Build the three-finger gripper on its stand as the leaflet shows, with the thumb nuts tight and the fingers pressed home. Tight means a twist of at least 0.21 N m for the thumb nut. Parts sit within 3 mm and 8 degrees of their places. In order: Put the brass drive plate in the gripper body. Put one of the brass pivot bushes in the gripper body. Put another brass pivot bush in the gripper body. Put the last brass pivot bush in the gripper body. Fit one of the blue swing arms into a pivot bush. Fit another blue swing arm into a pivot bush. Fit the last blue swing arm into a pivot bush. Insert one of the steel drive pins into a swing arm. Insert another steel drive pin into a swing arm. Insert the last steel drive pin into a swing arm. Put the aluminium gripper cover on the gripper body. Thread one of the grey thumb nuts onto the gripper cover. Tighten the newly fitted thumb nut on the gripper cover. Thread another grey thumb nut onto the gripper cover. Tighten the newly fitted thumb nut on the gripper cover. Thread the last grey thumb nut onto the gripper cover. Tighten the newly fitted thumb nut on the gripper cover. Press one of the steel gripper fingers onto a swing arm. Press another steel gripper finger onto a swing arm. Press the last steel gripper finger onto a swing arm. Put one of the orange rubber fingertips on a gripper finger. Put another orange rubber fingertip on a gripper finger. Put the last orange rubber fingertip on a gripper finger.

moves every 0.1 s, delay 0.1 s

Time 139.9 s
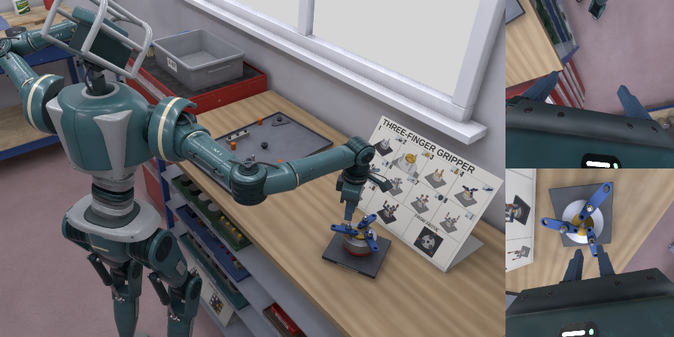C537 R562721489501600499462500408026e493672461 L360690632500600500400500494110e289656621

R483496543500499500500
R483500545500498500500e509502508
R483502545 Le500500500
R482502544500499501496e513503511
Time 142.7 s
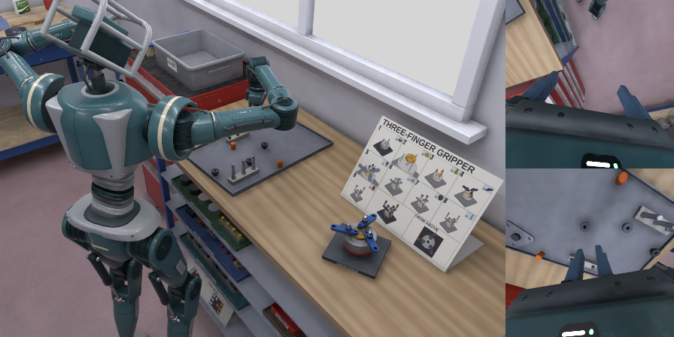C537 R500724624501600499475499403022e517676552 L360690632500600500400500494110e289655621

R477513538501499500500
R480523534501499500500
R488531523
R494535512
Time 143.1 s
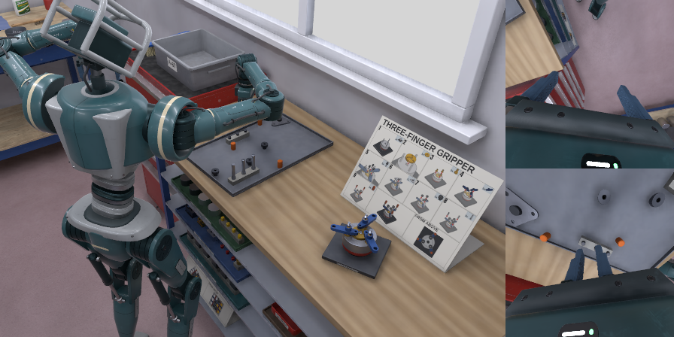C537 R492729639501600499477499403022e508679568 L360690632500600500400500494110e289655621

R499532504e495510504
R500525501 Le501502500
R500517500
R500511500
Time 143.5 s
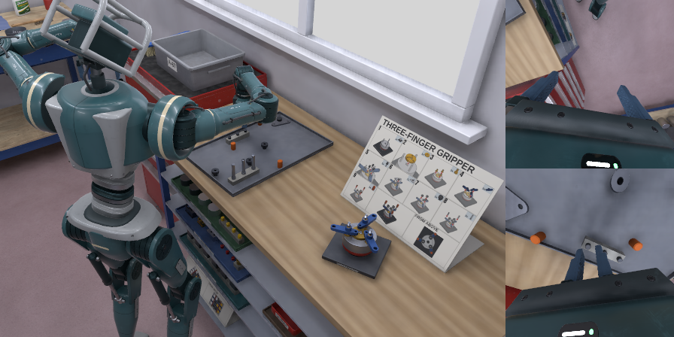C537 R489743644501600499477499403022e505684571 L360690632500600500400500494110e289655621

R500504501
hold
hold
R501501500
R501502501
